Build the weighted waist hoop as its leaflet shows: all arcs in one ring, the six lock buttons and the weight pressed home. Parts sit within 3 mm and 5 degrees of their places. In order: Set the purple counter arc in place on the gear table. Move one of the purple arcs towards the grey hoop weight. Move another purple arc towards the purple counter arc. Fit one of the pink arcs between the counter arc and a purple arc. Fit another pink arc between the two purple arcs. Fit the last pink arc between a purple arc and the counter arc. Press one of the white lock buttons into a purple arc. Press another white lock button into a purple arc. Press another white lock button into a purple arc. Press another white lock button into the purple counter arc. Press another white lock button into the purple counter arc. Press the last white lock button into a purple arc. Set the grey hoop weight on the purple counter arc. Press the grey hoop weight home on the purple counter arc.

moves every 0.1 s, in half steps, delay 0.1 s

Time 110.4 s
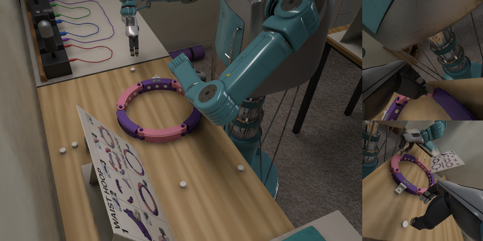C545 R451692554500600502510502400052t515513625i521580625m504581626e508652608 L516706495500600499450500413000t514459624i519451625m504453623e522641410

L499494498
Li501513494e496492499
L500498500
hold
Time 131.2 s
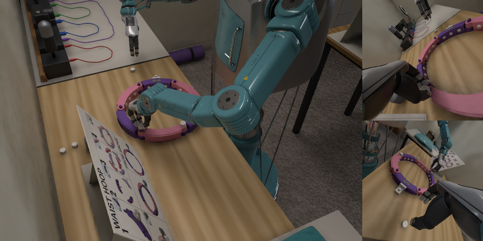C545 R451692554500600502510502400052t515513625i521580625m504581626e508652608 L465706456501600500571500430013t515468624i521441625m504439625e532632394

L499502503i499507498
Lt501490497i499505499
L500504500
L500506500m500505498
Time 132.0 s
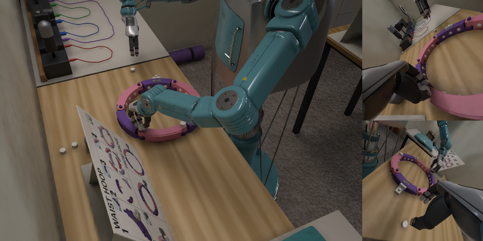C545 R451692554500600502510502400052t515513625i521580625m504581626e508652608 L465708457501600500571500430013t515469624i521441625m504439625e531633395

L500504500
L500504500t500492498
Lm500504498
L500502500t500493498i499503499
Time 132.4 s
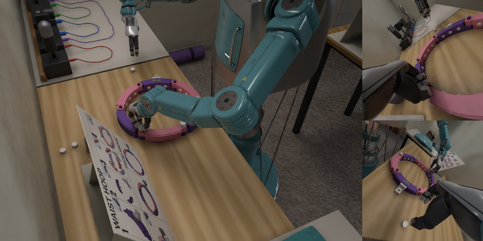C545 R451692554500600502510502400052t515513625i521580625m504581626e508652608 L465709457501600500571500430014t515469624i522441625m504439626e531634395

Li499502499
hold
Li500503499
Lt501491498i500505499m500505498
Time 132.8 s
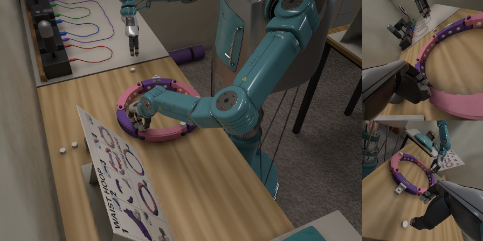C545 R451692554500600502510502400052t515513625i521580625m504581626e508652608 L465709457501600500571500430014t515469624i521441625m504439625e531634395

Lt501489497i500506499
L500502500
L500504500
L499508498t500492498i499504499
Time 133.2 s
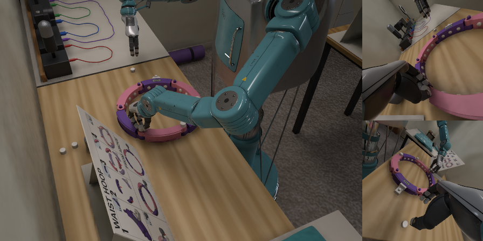C545 R451692554500600502510502400052t515513625i521580625m504581626e508652608 L465709457501600500571500430013t516469624i521441625m504439625e531634395

L499510498499500498500i500503499
hold
hold
hold
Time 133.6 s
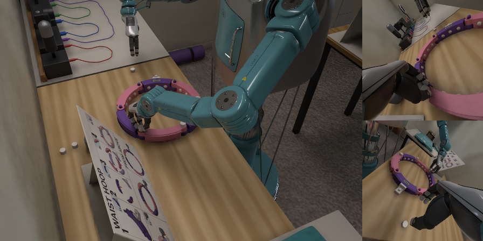C545 R451692554500600502510502400052t515513625i521580625m504581626e508652608 L464709457501600500571499430013t516469624i522442625m504440625e531634395

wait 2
L501504497
L502500499
L500498500e496492499
L500496500
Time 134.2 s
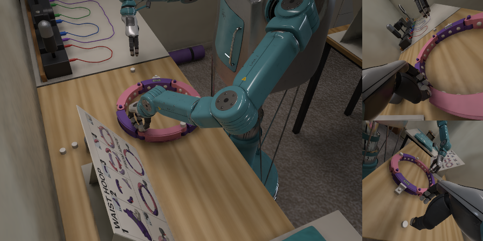C545 R451692554500600502510502400052t515513625i521580625m504581626e508652608 L465709457502600500571499430013t516469624i522441625m504440625e531634395

L500494500
L502494499
hold
hold
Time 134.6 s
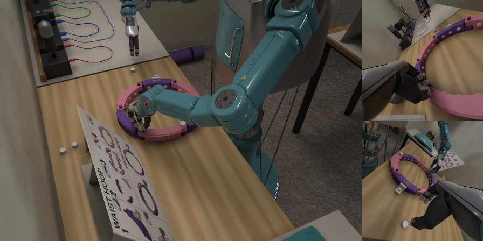C545 R451692554500600502510502400052t515513625i521580625m504581626e508652608 L465708457502600500571499430014t516469624i522441625m504440625e531633395

hold
L500496500
L500490500m501504499
L500486500
L500488500
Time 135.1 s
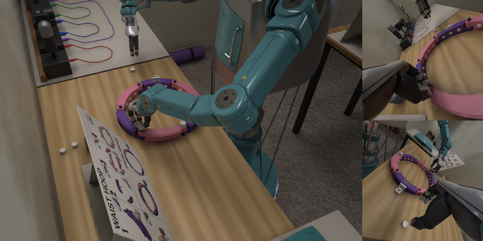C545 R451692554500600502510502400052t515513625i521580625m504581626e508652608 L465707457502600500571499430014t516469624i522441625m504439625e531632395

L500492500t500493498i499503499
hold
hold
hold
hold
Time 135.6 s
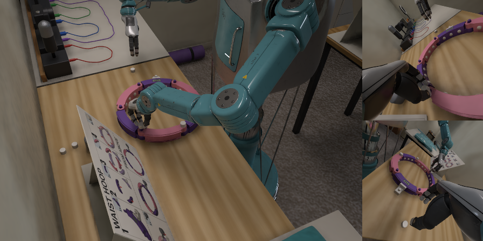C545 R451692554500600502510502400052t515513625i521580625m504581626e508652608 L465705457502600500571499430014t516469624i521441625m504439625e531631394

L499502503
L499506503498500501500
L499506503
L498504501
L499504498
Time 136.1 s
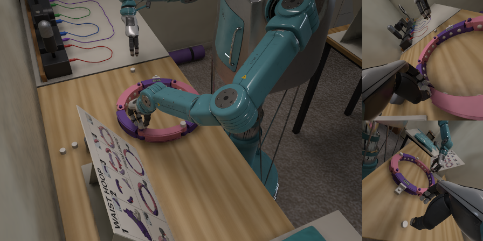C545 R451692554500600502510502400052t515513625i521580625m504581626e508652608 L464706457501600499571498430014t515469624i521441625m504439625e530632395

L499506498
L500508500
L501508502
L500508500
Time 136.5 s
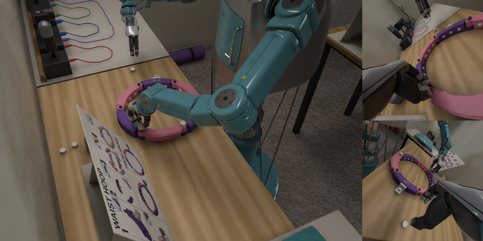C545 R451692554500600502510502400052t515513625i521580625m504581626e508652608 L464708457501600499571498430014t515469624i521441625m504439625e530632395

L500506500t500491498m500504498
L500508500i500504499
L502510499t500490497
L501510497i500505498m500504498
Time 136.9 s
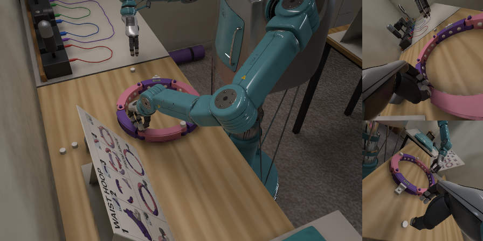C545 R451692554500600502510502400052t515513625i521580625m504581626e508652608 L464708457501600499571499430014t516469624i521441625m504440625e530633395

L499510498
Lt500489497m500505498
Lt501485496i499508497m500506498
Lt501481494i499510496m500507497
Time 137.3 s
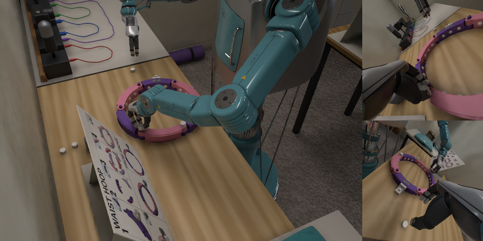C545 R451692554500600502510502400052t515513625i521580625m504581626e508652608 L464708457501600499571499430013t516469624i522442625m504440625e530633395

hold
hold
Lt500486496i499507498m501506498
Lt499489497i499505499
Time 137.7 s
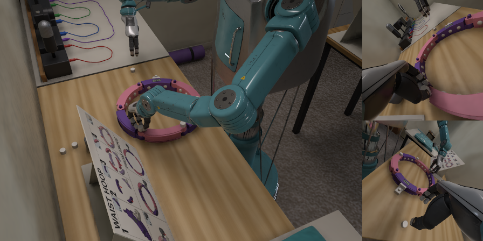C545 R451692554500600502510502400052t515513625i521580625m504581626e508652608 L464709457501600499571498430012t516468624i521442624m503440624e530633396

L500498500t499490498i499504499m501505499
L502496499502500499500t499491498
L501496497503500497500t499492498i500503499m500504499
Lt500494498i500502499m500504498
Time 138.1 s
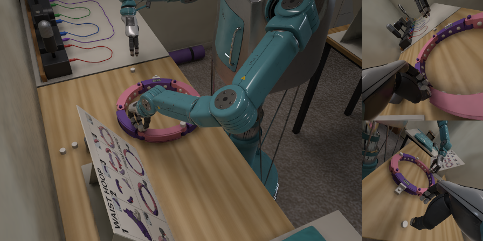C545 R451692554500600502510502400052t515513625i521580625m504581626e508652608 L464709457502600500571499430013t515469624i521442625m504439626e530633395

L500500500501500497500t500496499i500501500m500503499
L500504500t500497500i500501500
L500506500t500496499
L502506499
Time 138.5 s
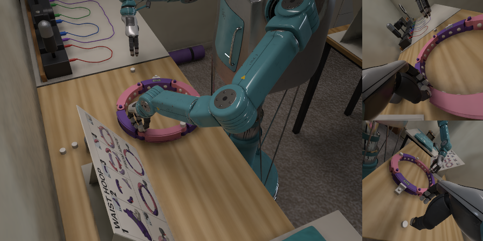C545 R451692554500600502510502400052t515513625i521580625m504581626e508652608 L464709457503600501571498430015t515470625i521441625m504439626e530633395

L502506499t500496499
L500506500m500502499
L500506500t500497499i500500499
hold
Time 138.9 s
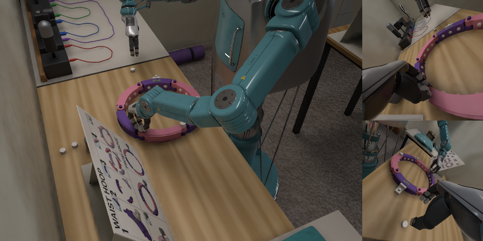C545 R451692554500600502510502400052t515513625i521580625m504581626e508652608 L464709457503600501571499430014t515470625i521441625m504440625e530633396

hold
Lt500492498i500503499m501503499
Lt500487497i500506499m501504499
Lt501481494i499510497m501506497
Lt501481494m500507497
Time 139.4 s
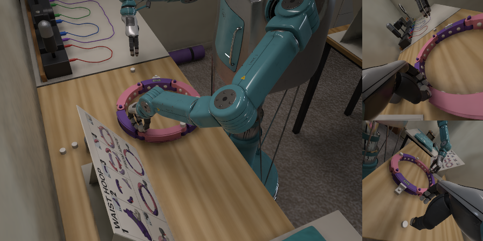C545 R451692554500600502510502400052t515513625i521580625m504581626e508652608 L464710457503600501571498430014t515469624i521442625m504440625e530633396

Lt501480493i499510496m500508497
L500506500t503470488i499516493m500512495
L500508500t503469486i499518492
L499510498t503469486m501512495
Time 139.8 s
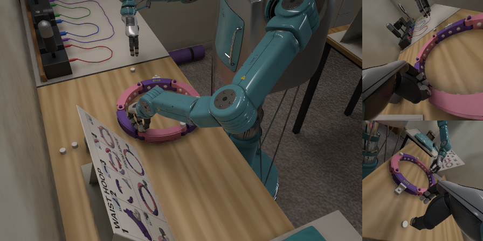C545 R451692554500600502510502400052t515513625i521580625m504581626e508652608 L465710457503600501571499430011t516468624i521443624m504440625e530633396

L499512498i499514493m502513494
L499514498
hold
L502516499t500470487i497512495
